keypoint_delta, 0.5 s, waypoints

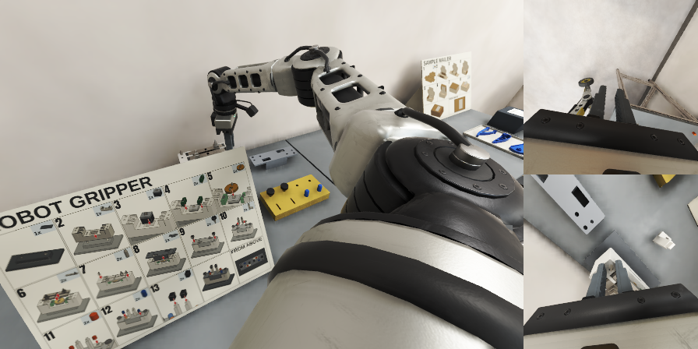R -106 389 591, 1 100 1, -6 1 -100, 18. L -565 270 -299, 0 100 0, -52 1 85, 18. Base. Head -55 41. Camera 503, 0 66 75, 100 0 0

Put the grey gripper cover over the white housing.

R501485502498500493499500502 L498500500504501500504500500 B500500500 E502500
